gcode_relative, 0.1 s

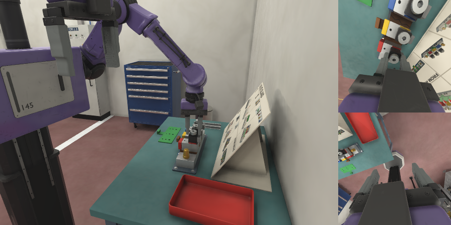R 478 -105 424, 0 0 -100, 0 -100 0, 94. L 519 302 126, 0 0 -100, 93 36 0, 34. Base. Camera 773 -366 468, -44 82 -35, 88 47 -2

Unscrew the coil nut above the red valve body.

T2 G91 G1 X0.0 Y0.0 Z0.0 A0.0 B0.0 C-11.2 S33.9
